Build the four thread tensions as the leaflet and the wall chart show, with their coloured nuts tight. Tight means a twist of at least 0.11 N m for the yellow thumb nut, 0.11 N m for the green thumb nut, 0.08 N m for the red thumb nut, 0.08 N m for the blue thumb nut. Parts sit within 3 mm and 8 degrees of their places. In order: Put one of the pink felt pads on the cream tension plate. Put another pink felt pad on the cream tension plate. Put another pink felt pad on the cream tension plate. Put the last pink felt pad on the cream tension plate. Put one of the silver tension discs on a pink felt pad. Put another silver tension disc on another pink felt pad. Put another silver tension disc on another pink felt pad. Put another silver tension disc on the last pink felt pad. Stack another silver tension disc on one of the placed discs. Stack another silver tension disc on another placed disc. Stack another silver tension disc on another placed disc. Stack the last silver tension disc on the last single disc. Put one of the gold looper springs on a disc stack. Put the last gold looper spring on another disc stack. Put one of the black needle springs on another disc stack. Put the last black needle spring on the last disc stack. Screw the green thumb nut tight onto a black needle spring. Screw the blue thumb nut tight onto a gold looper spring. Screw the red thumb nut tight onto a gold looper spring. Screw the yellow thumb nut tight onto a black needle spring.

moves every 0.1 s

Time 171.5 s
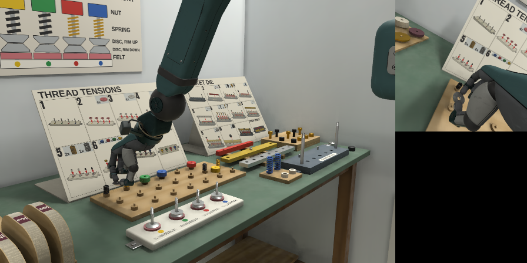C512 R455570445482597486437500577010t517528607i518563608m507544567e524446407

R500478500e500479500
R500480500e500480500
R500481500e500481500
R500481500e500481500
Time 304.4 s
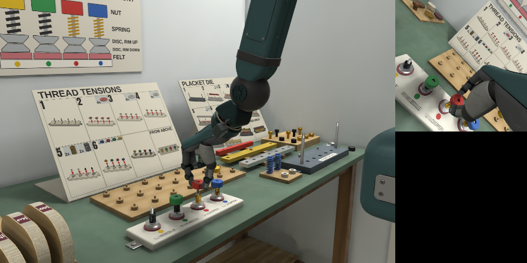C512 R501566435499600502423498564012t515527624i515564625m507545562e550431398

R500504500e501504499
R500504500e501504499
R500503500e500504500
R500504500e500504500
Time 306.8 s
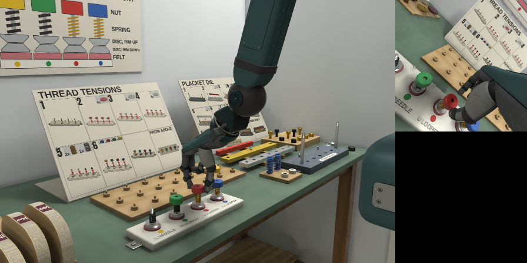C512 R500569439499600501425498566020t512522624i515570625m506543572e550435400

R487498481500495500500
R483498484500495500500t504502500
R498499483t504504500
R517499482
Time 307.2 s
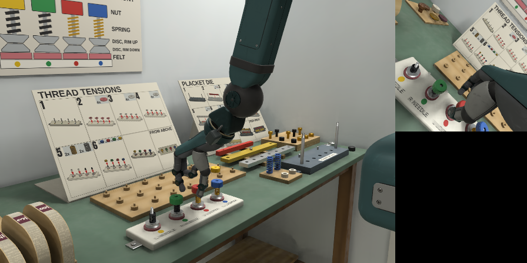C512 R498569431499600501421498562019t516523624i515571625m506543573e548434397

R519499496500502500500t500501500m500500501
R512501513500504500500
R513502519500506500500
R518501517500506500500i499496500
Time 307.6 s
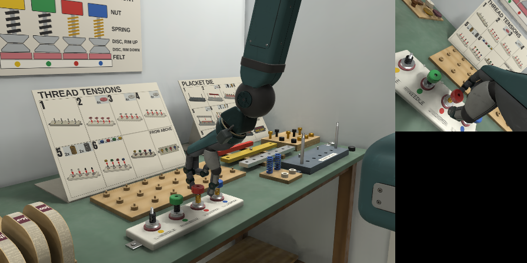C512 R503569434498600502425498566020t516524624i515574625m506543574e551433398

R504500517
R485500517i500495500
R482501504500498500500i500499500
R488500487500496500500
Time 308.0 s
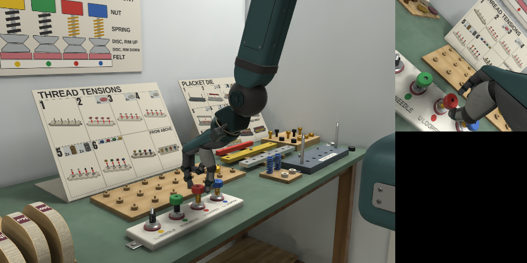C512 R501569439499600501426498567019t513522624i515570625m506543574e550435400

R485498482500495500500
R482498485500495500500
R496499483500497500500t503504500
R515499482t502504500
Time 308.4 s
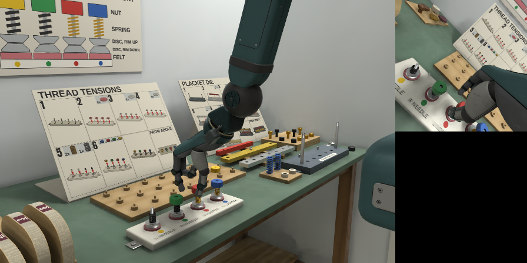C512 R498568431499600501421498562018t515523624i515570626m506543574e548434396

R519499496500502500500t501501500
R514501513500504500500t500499500
R514502518500506500500t499499500
R518502515500506500500
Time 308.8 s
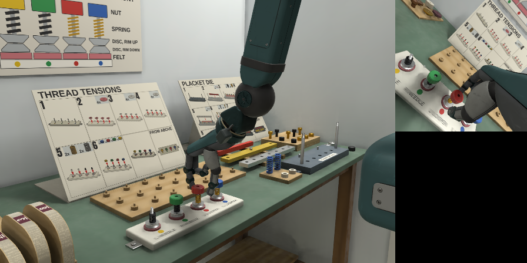C512 R504568435498600501425497567020t515523624i515574626m506543574e551433398

R503501517
R484501518i500495499
R481501505500498499500i500498500
R488500489500496500500
